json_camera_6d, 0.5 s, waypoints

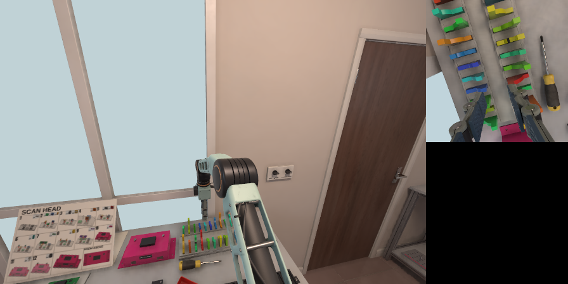R -47 384 763, 0 96 28, 18 27 -95, 36. Base. Camera 757, 0 -96 -28
{"arm": {"position": [-0.047, 0.384, 0.763], "rotation": [0.984, -0.049, 0.173, 0.180, 0.272, -0.945], "gripper": 0.036}, "base": [0.000, 0.000, 0.000]}

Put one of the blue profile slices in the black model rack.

{"arm": {"position": [-0.014, 0.468, 0.836], "rotation": [0.984, -0.049, 0.173, 0.180, 0.272, -0.945], "gripper": 0.026}, "base": [0.000, 0.000, 0.000]}
